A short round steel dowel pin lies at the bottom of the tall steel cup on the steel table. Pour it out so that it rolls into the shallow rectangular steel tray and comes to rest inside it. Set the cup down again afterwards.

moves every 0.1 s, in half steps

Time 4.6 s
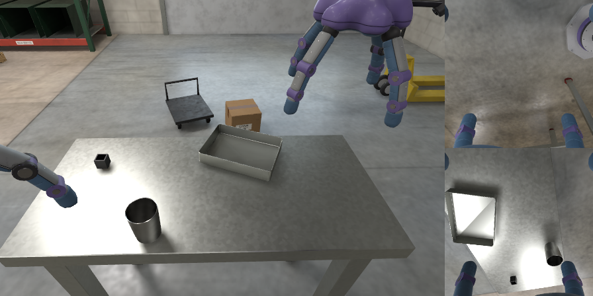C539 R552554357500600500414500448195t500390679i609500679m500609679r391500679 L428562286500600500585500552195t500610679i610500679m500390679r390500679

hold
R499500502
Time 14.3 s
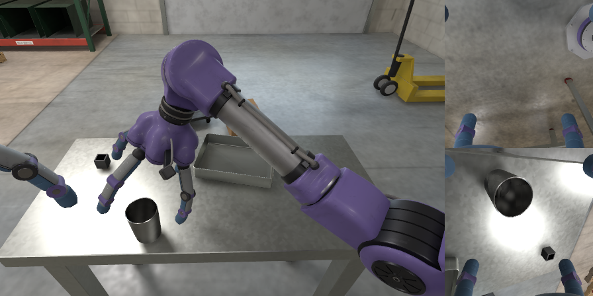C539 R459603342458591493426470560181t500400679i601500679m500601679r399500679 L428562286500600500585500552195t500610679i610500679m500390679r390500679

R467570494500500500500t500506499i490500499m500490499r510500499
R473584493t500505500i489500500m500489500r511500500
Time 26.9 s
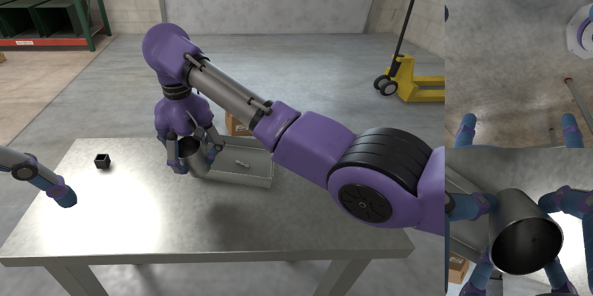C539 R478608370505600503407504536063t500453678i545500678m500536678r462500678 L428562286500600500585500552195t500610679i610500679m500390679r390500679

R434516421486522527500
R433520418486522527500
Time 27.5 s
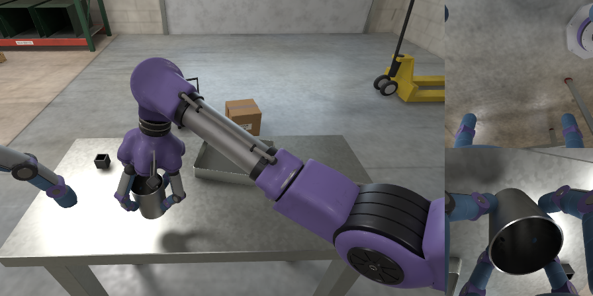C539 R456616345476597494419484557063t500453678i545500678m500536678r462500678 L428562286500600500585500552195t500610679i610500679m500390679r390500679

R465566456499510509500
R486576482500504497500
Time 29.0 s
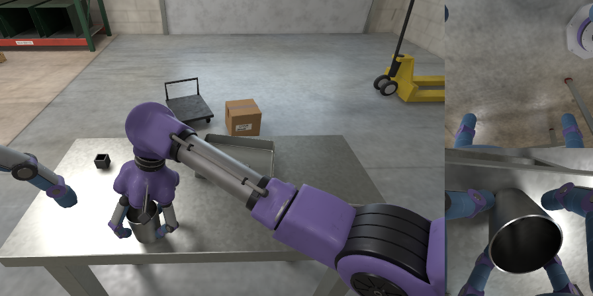C539 R453631341476597495421484559081t500445679i552499679m500545678r453500679 L428562286500600500585500552195t500610679i610500679m500390679r390500679

Rt500495500m500516500
Rt500501500i502501500
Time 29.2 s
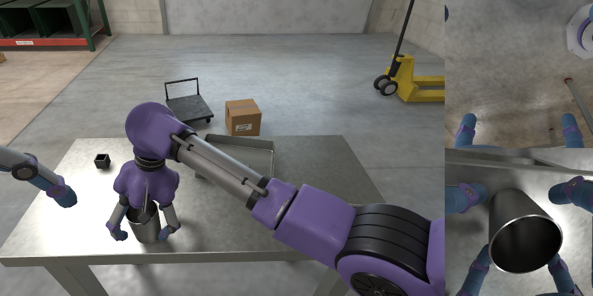C539 R453631341476597495421484559102t500438679i561499679m500559679r440500679 L428562286500600500585500552195t500610679i610500679m500390679r390500679

Rr499500500
Rt500497500i503500500m500504500r497500500
R500492500i503500500
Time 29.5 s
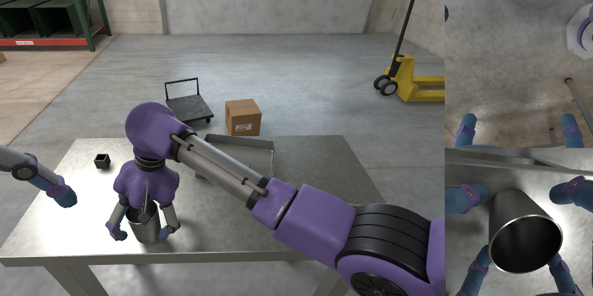C539 R453631341476597495421484559103t500438679i561500679m500561679r439500679 L428562286500600500585500552195t500610679i610500679m500390679r390500679

R500482500t500494500i506500500m500506500r494500500
R500460500t500494500i506500500m500506500r494500500
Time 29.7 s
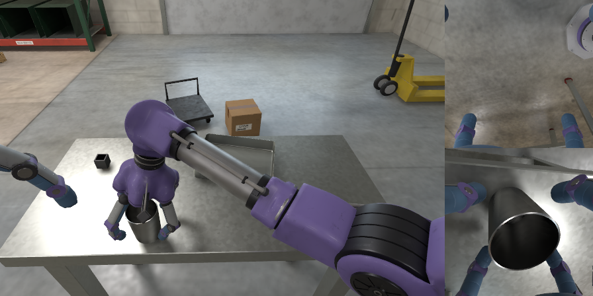C539 R453629341476597495421484560109t500435679i564500679m500564679r436500679 L428562286500600500585500552195t500610679i610500679m500390679r390500679

R500438500t500495500i506500500m500505500r494500500
R499414502t500493500i508500500m500508500r492500500
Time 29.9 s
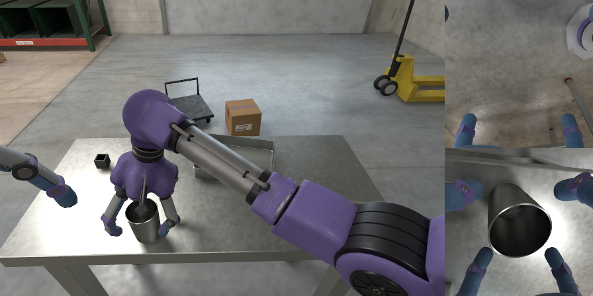C539 R453623341476597495421484559117t500431679i568500679m500568679r432500679 L428562286500600500585500552195t500610679i610500679m500390679r390500679

R499402502t500495500i506500500m500506500
R500404500t500494500i506500500m500506500r494500500
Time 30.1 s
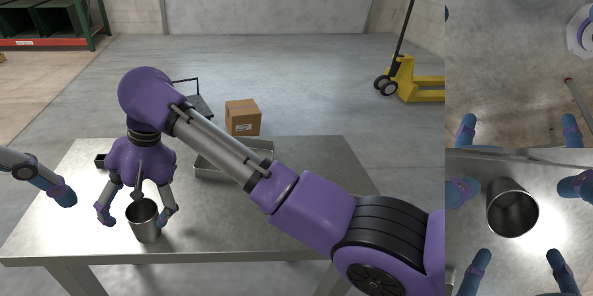C539 R453613341476597495421483560125t500427679i572500679m500572679r428500679 L428562286500600500585500552195t500610679i610500679m500390679r390500679

R500414500
R500438500t500498500
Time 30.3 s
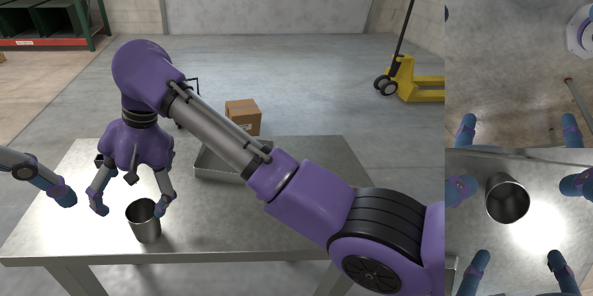C539 R453603341476597495421483559130t500425679i575500679m500575679r425500679 L428562286500600500585500552195t500610679i610500679m500390679r390500679

R500462500
R500484500m500501500
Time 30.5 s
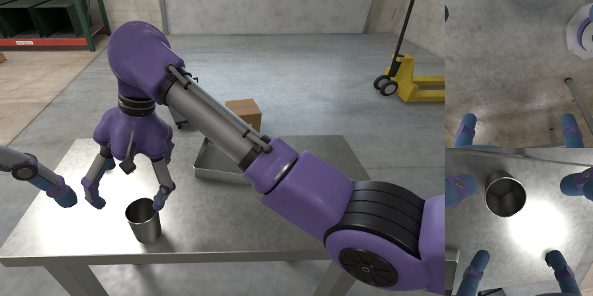C539 R453599341476597495421484559131t500424679i575500679m500575679r425500679 L428562286500600500585500552195t500610679i610500679m500390679r390500679

hold
hold
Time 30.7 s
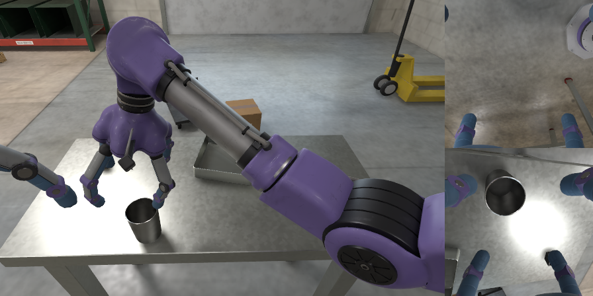C539 R453598341476597495421484559131t500424679i575500679m500575679r425500679 L428562286500600500585500552195t500610679i610500679m500390679r390500679

hold
hold
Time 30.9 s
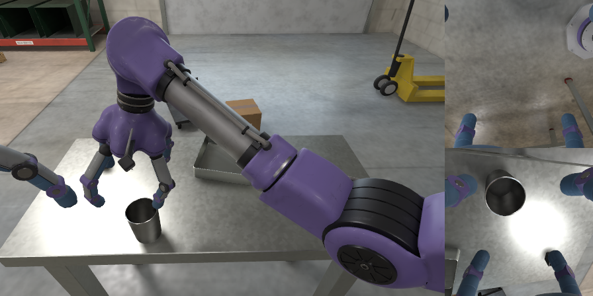C539 R453598341476597495421484559132t500424679i575500679m500576679r425500679 L428562286500600500585500552195t500610679i610500679m500390679r390500679

hold
hold
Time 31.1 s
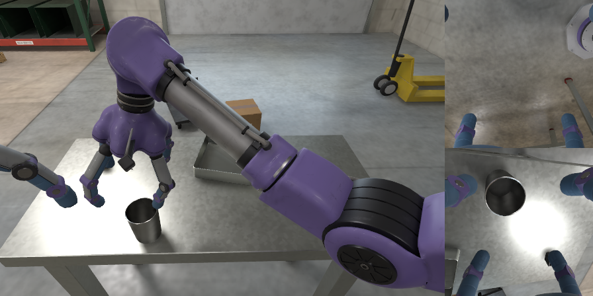C539 R453598341476597495421484559132t500424679i575500679m500576679r425500679 L428562286500600500585500552195t500610679i610500679m500390679r390500679

hold
hold
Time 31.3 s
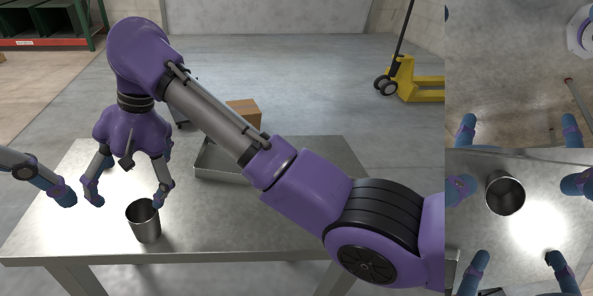C539 R453598341476597495421484559132t500424679i575500679m500576679r425500679 L428562286500600500585500552195t500610679i610500679m500390679r390500679

hold
hold
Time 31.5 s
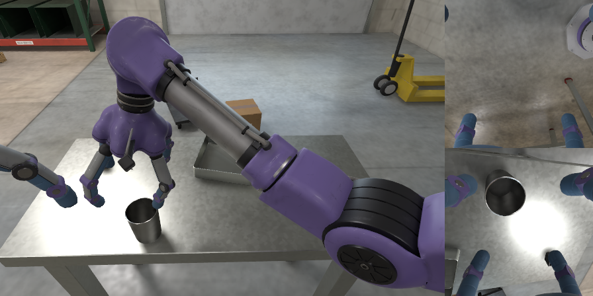C539 R453598341476597495421484559132t500424679i575500679m500576679r425500679 L428562286500600500585500552195t500610679i610500679m500390679r390500679

done
